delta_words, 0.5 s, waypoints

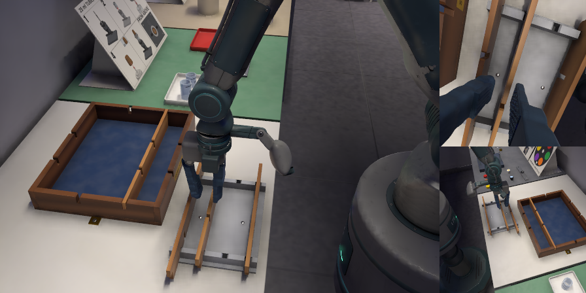R -8 663 665, 0 100 0, 99 0 -16, 26. Camera 1597, 0 63 78, 100 -1 0

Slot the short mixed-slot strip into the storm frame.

R left 2 down 49 near 3
